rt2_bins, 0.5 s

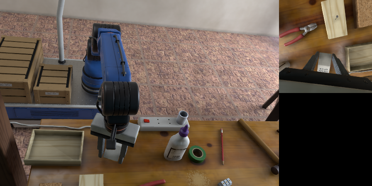R 297 -985 35, 1 3 -100, -93 36 0, 57. Camera 219 -1416 726, 20 71 -67, 98 -13 16

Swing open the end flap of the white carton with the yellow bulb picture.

0 128 128 128 128 128 128 162
